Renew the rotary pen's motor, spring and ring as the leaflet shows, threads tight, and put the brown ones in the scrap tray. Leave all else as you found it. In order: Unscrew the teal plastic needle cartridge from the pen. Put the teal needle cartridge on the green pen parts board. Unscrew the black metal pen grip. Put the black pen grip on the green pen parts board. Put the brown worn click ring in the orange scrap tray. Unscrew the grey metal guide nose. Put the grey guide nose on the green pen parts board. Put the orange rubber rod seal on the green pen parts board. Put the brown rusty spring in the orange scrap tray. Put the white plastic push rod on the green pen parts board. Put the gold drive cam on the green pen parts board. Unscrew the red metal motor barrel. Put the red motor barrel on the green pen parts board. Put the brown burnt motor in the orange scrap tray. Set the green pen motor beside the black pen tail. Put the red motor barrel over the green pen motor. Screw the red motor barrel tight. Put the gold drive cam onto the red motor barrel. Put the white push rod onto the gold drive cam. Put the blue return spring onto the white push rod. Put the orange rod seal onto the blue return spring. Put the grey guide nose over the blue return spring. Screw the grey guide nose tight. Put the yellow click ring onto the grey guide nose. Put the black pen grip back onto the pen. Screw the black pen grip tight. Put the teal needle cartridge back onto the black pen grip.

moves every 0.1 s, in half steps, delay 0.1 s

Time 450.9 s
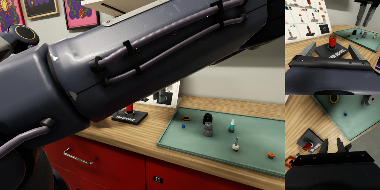C516 R517542375500600500548501412028e535484296 L474554397592510539539500408110e383484398

R566504446
R570506444499500498505e508504442
R569506447
R572510444500500500497
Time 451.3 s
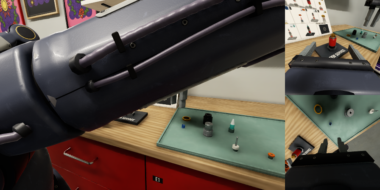C516 R532544364500600500548500412033e537485284 L474555397592510539539500408110e383484399

R570512444e503510451
R568512445
R567514443499500498500
R563516443e501514461
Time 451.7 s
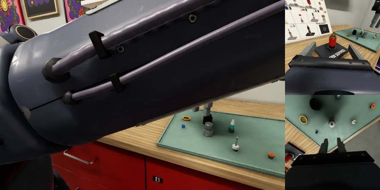C516 R548547352499600501548501412030e537486273 L474555397592510539539500408110e383484399

R562526446
R558536452
R546544461
R530550474
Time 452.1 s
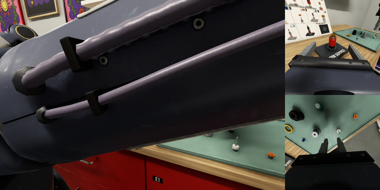C516 R561553341500600500548500412030e537491266 L474555397592510539539500408110e383484399

R514548487e509532496
R503542497
R497534499
R496524500
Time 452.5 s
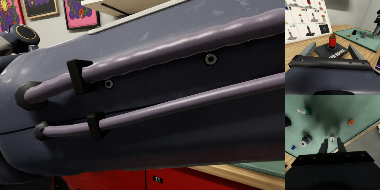C516 R564564339500600500548500412030e539496265 L474555397592510539539500408110e383484399

hold
hold
R497498499
hold
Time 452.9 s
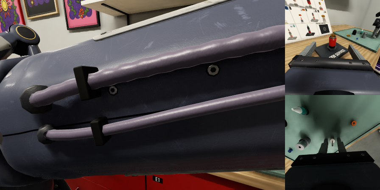C516 R564566339500600500548500412030e539497265 L474555397592510539539500408110e383484399

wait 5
R498498501500500500497
R500500500
hold
hold
R497498499500500500497
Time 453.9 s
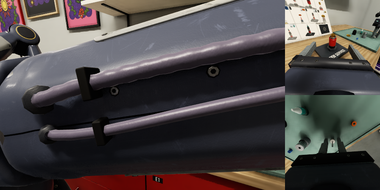C516 R564566339500600500548500412027e539497265 L474555397592510539539500408110e383484399

hold
R497498499500500500497
hold
R497498499500500500497
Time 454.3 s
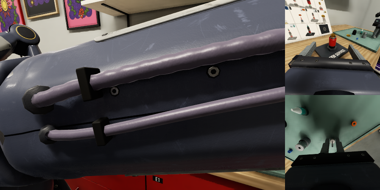C516 R564566339500600500548500412021e539497265 L474555397592510539539500408110e383484399

hold
R498498501500500500497
hold
R497498499500500500497
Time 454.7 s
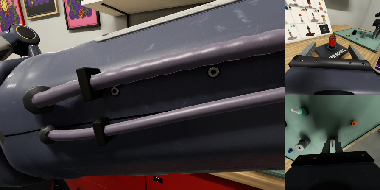C516 R564566339500600500548500412016e539497266 L474555397592510539539500408110e383484399

hold
R497496499500500500497
hold
R497498499499500498497
R497498499
hold
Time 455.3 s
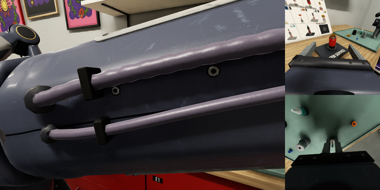C516 R564566339500600500548500412014e539497266 L474555397592510539539500408110e383484399

hold
R497486499
R496472500
R489456505e496484502
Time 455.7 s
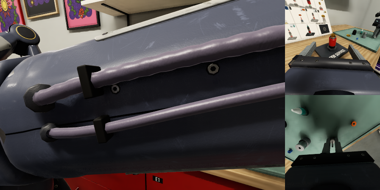C516 R564565339500600499548500412014e539495266 L474555397592510539539500408110e383484399

R478448514
R458448529
R442450542
R432456550e498480536
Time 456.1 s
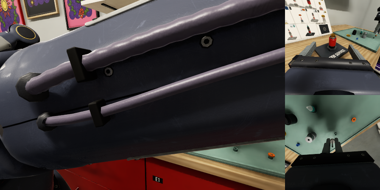C516 R558555343500600500548500412014e538489269 L474555397592510539539500408110e383484399

R431462553
R427470554501500502500
R425474558e500490552
R426480555
